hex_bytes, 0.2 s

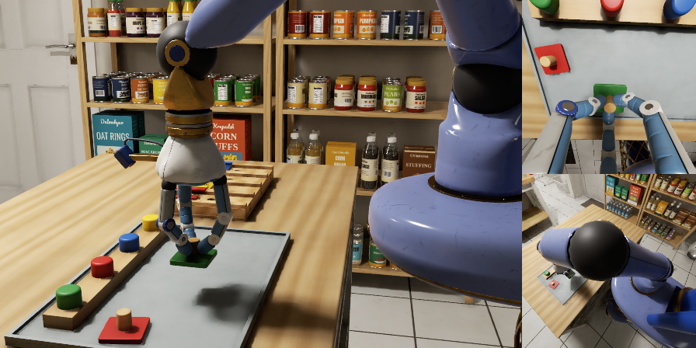R -91 298 716, 0 100 0, 64 0 77, 12, tips 0 -13 146, 13 7 146, -12 6 146. Base. Camera 384, 0 27 96, 100 0 0

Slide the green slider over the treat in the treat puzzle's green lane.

8988DE782800800800FEF800800800800800800800800800800800800
